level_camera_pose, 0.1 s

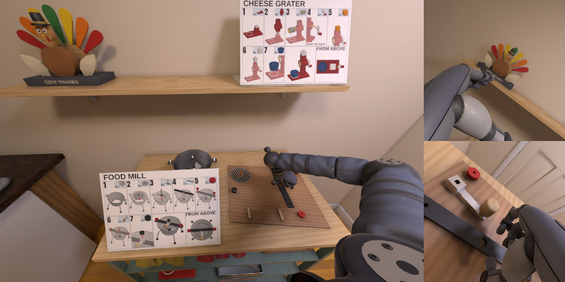R 363 614 463, 0 100 0, 100 0 3, 25, tips 16 19 106, 16 74 108, 6 44 74, -10 40 66, -22 39 60. L -428 96 83, 51 10 85, 79 34 -51, 96, tips 15 12 123, 21 -106 124, 4 -106 125, -13 -107 122, -28 -104 102. Base. Camera 646, 0 58 81, 100 0 0
R591654366500600500600500503025t500500500i500500500m500500500r500500500l500500500 L393524271551510585579534449096t500500500i500500500m500500500r500500500l500500500 B500500500

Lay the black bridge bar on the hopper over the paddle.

R591656366499600500600501501025m500500499l501499499
